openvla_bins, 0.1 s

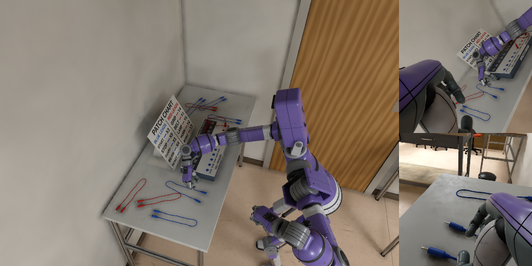R -19 310 1701, 46 75 48, -37 65 -66, 13, tips 17 25 106, 18 64 107, 7 43 74, -10 40 66. L 233 346 1138, -15 53 83, 56 74 -38, 11, tips 17 -28 107, 17 -66 108, 7 -44 74, -10 -40 66. Base. Camera 1466, -1 -71 -70

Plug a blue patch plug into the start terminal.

128 128 128 128 128 128 10 129 133 126 129 124 126 128 128 125 128 128 126 128 128 128 128 128 128 30 128 128 128 128 128 128 128 128 128 128 128 128 128 128 128
